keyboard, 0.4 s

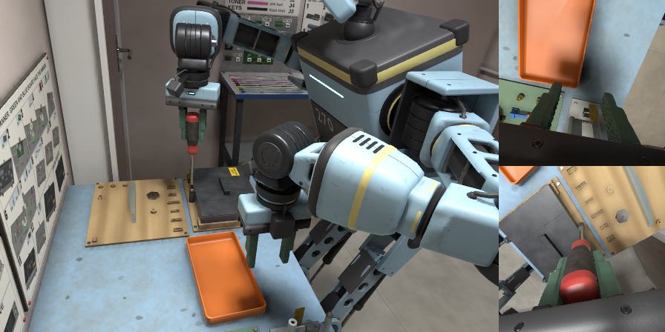R -99 358 780, 1 100 1, -100 1 7, 29. L 71 440 479, 0 100 0, 96 0 28, 50. Base. Camera 1399, 4 48 88, 100 -9 0

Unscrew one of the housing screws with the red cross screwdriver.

R> a1 s2 q51 x29
